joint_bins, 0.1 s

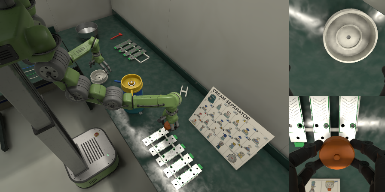R joints 33 20 30 41 144 111 21, 514 -480 908, 0 0 -100, 0 100 0, 43, tips 18 -30 146, 18 29 146, -18 29 146, -18 -29 146. L joints 12 -33 59 69 141 117 64, 398 264 890, 0 -1 -100, -42 91 0, 126, tips 18 89 137, 18 -89 137, -18 -89 136, -18 89 137. Torso joints 842. Base. Camera 70 -902 1919, 35 54 -77, 83 -56 -2

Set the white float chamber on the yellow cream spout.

128 128 128 128 128 128 128 56 128 128 128 128 128 128 128 128 128 128 128 128 131 128 126 128 130 125 127 255 128 128 128 128 128 128 128 128 128 128 128 128 128 128 128 128
